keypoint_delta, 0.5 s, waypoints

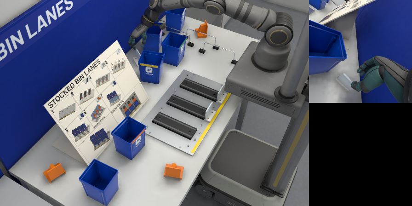R -83 1059 1332, 0 100 0, -91 0 -40, 27, tips 12 20 105, 17 59 105, 4 59 106. Base. Camera 1159, -1 74 68, 100 1 0

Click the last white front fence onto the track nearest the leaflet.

R501555501503501502495501498t500500500i500500500
